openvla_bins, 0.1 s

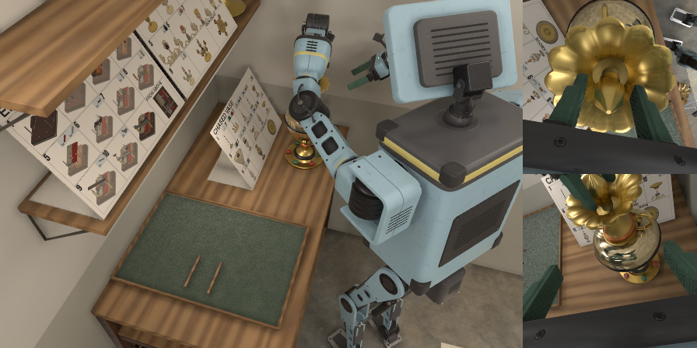R 316 -327 1464, -77 33 54, 28 -59 76, 110. L 176 -332 1508, -1 68 74, 55 62 -56, 47. Base. Camera 1274, -1 -67 -74

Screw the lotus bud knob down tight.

128 128 128 128 128 128 254 127 128 128 128 128 128 98 128 128 128
